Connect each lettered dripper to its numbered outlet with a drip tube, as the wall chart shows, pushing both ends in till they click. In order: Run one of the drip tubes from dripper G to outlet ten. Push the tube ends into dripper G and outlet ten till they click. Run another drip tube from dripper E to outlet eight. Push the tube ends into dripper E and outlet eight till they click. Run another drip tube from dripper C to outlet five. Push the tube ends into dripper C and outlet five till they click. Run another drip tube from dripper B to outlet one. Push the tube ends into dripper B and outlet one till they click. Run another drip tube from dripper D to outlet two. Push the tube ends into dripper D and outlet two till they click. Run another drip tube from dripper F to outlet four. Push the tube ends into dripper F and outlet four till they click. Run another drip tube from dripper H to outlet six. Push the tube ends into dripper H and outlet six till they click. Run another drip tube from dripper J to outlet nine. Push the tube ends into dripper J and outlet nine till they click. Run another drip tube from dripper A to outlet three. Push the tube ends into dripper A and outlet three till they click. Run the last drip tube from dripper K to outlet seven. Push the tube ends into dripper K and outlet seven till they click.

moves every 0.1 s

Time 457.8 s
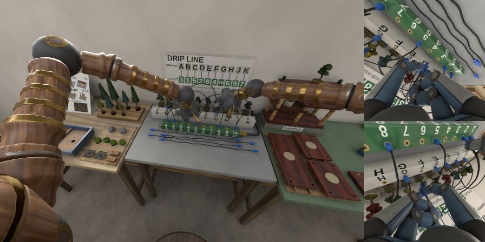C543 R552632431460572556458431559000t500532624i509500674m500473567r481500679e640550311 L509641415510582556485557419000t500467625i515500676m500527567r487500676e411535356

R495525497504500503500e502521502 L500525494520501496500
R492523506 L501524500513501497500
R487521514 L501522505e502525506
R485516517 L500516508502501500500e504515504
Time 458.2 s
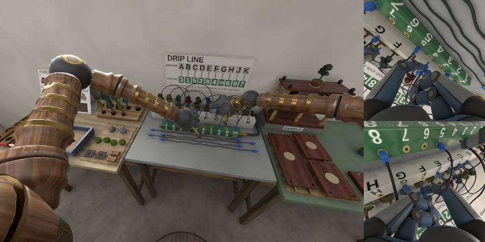C543 R549643433458569559460428556000t500532623i509500674m500473567r481500679e639558314 L510651416514570570487571431000t500467625i515500676m500527567r487500676e411548359

R486510516500500500500 L500509508
R488505513 L501506506
R491504510 L501504505
R496501505
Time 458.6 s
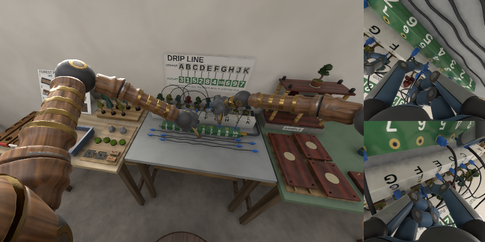C543 R544647440457569558460428556000t500532624i509500674m500473567r481500679e633562319 L511654419514569571487572432000t500467625i515500676m500527567r487500676e413551360

hold
R499499499
hold
hold
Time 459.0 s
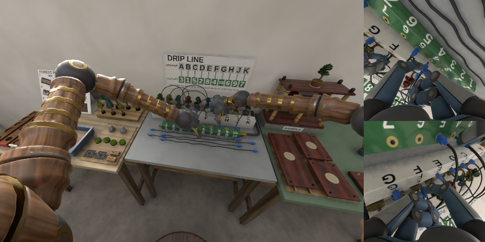C543 R544647440458569558460428556000t500532624i509500674m500473567r481500679e632562320 L511654419514569571487572432000t500467625i515500676m500527567r487500676e412551360

hold
R499499498
hold
hold
